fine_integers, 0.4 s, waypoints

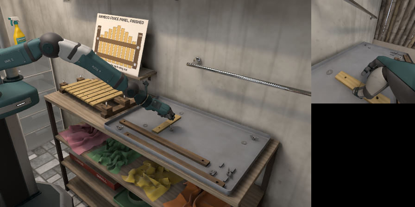R 595 577 50, -8 54 -84, 99 15 0, 26, tips 16 18 125, 15 75 126, 6 44 74. Base. Camera 1219 -238 650, -58 68 -46, 76 65 0
59531,57685,4997,-17334,-20094,-5163,2606,1558,1833,12463,1511,7523,12557,646,4356,7408,0,0,0

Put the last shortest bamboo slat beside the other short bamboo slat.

59511,57639,1781,-17337,-20064,-5206,2590,1542,1778,12462,1517,7488,12562,646,4370,7347,20,0,-3
